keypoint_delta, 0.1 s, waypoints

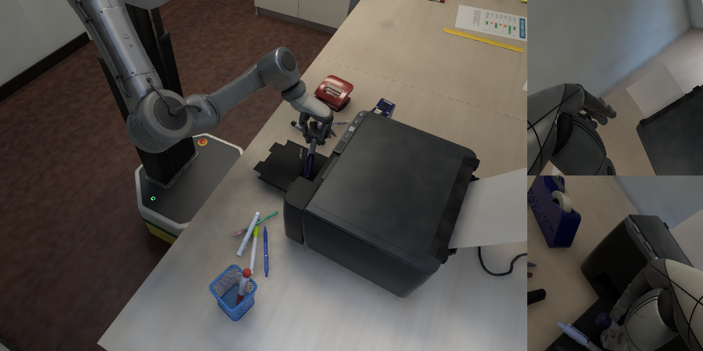R 140 726 683, -2 97 -22, 96 -4 -26, 3, tips 16 37 134, 17 65 135, 7 48 73, -11 44 63. L 251 265 677, 0 100 0, -88 0 48, 104, tips 9 10 133, 25 -112 135, 6 -113 135, -11 -113 131. Camera 829, 0 79 61, 100 0 0

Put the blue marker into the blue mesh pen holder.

R461463463523505524513503523t501511497i502490497m500500496r500501498 L500500500500501499500500499
